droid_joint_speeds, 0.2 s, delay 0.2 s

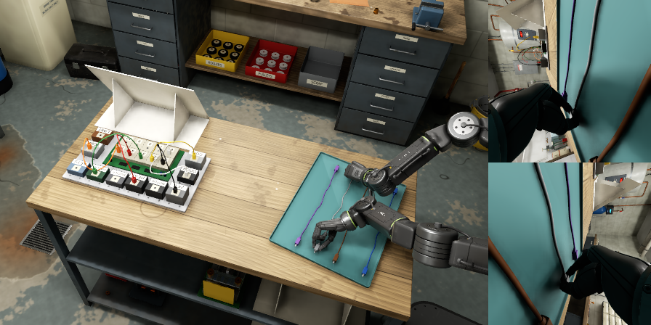R joints 80 10 -126 62 40 -74 66, 632 -184 15, 1 -71 -71, 100 1 0, 1, tips 13 29 104, 13 49 105, 6 37 56, -8 33 50, -18 33 45. L joints 79 7 -126 60 40 -72 65, 641 171 15, 3 71 -70, -100 4 -1, 0, tips 13 -31 104, 14 -51 106, 6 -37 56, -8 -34 51, -17 -33 46. Torso joints 796. Base. Camera 565 953 1214, 28 -61 -74, -89 -46 5

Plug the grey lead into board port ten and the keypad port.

[0.20, 0.27, 0.18, 0.40, 0.08, 0.09, 0.08, 1.00, 0.000, 0.000, 0.000, 0.000, 0.000, 0.000, 0.000, 0.005, -0.002, 0.000, 0.000, 0.000, 0.000, 0.000, 0.000, 0.21, 0.30, 0.18, 0.48, 0.05, 0.05, 0.15, 1.00, -0.002, 0.021, 0.011, -0.002, -0.017, 0.011, 0.000, -0.003, -0.008, 0.000, -0.002, -0.007, -0.001, -0.004, -0.007, 0.001, 0.000, 0.000, 0.00]
